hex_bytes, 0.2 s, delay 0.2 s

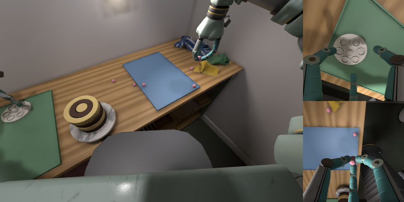R 217 286 450, 0 100 0, 5 0 -100, 14, tips 0 -16 145, 13 7 145, -13 7 146. L -684 429 287, 0 100 0, 100 0 5, 100, tips 0 62 147, 47 -27 146, -49 -28 147. Base. Camera 510, 0 81 58, 100 0 0

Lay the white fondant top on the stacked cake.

800800800800800800FFC8008008008008008008008008008047EF82F8008008008558007B48007BD82D80185182D7FE800800800
